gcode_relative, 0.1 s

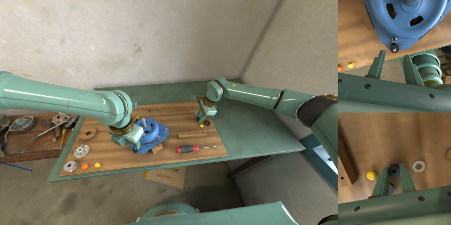R 529 -220 27, 0 18 -98, 100 0 0, 21. L 371 110 114, 0 0 -100, -49 -87 -1, 36. Base. Camera 162 -9 524, 65 -7 -75, -11 -99 0

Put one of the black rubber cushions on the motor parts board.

T1 G91 G1 X0.5 Y0.0 Z0.2 A0.0 B0.0 C0.0 S35.0
T2 G91 G1 X0.3 Y0.0 Z-8.6
